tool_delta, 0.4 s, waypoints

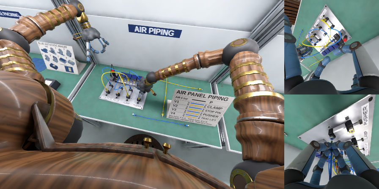R -6 761 504, -26 92 30, -97 -26 -4, 10, tips 0 -13 178, 13 0 177, 1 16 179, -16 0 178. L -344 517 697, 21 95 -23, -94 26 21, 20, tips 0 20 163, 146 0 158, 0 -20 163, -146 0 157. Base. Camera 870, 0 86 50, 100 0 0

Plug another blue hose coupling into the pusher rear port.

R503497512499501501490t500516491i483497490m496475484r520506488 L500500500500500500500t500500500i499500500m500500500r500500500 B500500500
